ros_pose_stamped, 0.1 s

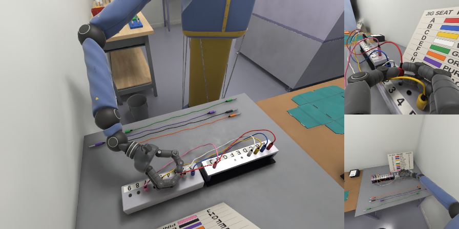R 945 -83 98, 23 93 -27, 97 -24 1, 6, tips 0 -17 159, 15 10 160, -15 14 161. Base. Camera 1154 -40 652, -66 -17 -73, -19 98 -5
pose: {position: {x: 0.9448, y: -0.0827, z: 0.0985}, orientation: {x: -0.627, y: -0.493, z: -0.477, w: 0.369}}
gripper: {position: 0.0062}
thumb: {thumb_x: 0.0000, thumb_y: -0.0166, thumb_z: 0.1591}
index: {index_x: 0.0152, index_y: 0.0103, index_z: 0.1605}
middle: {middle_x: -0.0152, middle_y: 0.0139, middle_z: 0.1606}
base: {forward: 0.0000, left: 0.0000, turn_left: 0.000}

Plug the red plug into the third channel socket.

pose: {position: {x: 0.9440, y: -0.0837, z: 0.0979}, orientation: {x: -0.627, y: -0.494, z: -0.476, w: 0.369}}
gripper: {position: 0.0000}
thumb: {thumb_x: 0.0000, thumb_y: -0.0110, thumb_z: 0.1560}
index: {index_x: 0.0152, index_y: 0.0060, index_z: 0.1579}
middle: {middle_x: -0.0152, middle_y: 0.0091, middle_z: 0.1585}
